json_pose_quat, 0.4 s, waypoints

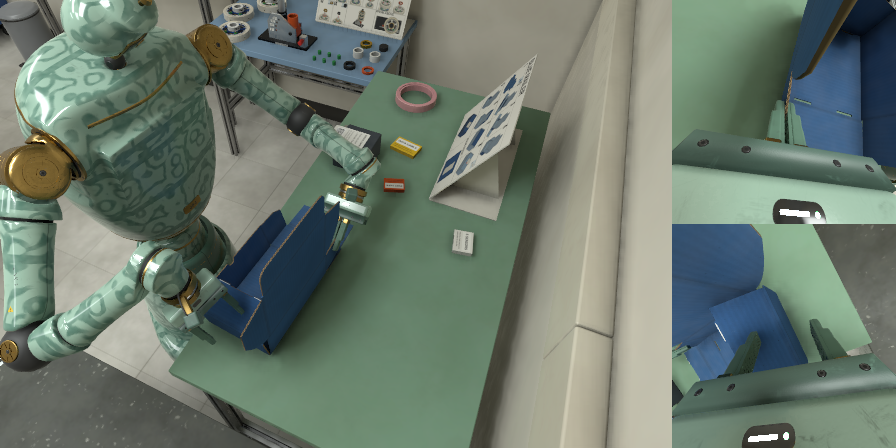R 456 -230 901, 36 15 -92, -22 -95 -24, 70. L 527 91 837, 6 -77 -64, -100 -10 3, 2. Base. Camera 859 -461 1726, -32 54 -78, 87 50 -1
{"right": {"position": [0.456, -0.230, 0.901], "rotation": [0.100, -0.971, 0.132, -0.174], "gripper": 0.070}, "left": {"position": [0.527, 0.091, 0.837], "rotation": [0.294, 0.674, -0.605, 0.306], "gripper": 0.002}, "base": [0.000, 0.000, 0.000]}

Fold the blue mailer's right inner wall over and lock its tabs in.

{"right": {"position": [0.449, -0.241, 0.899], "rotation": [0.142, -0.957, 0.214, -0.138]}, "left": {"position": [0.528, 0.089, 0.834], "rotation": [0.295, 0.673, -0.605, 0.305], "gripper": 0.000}}
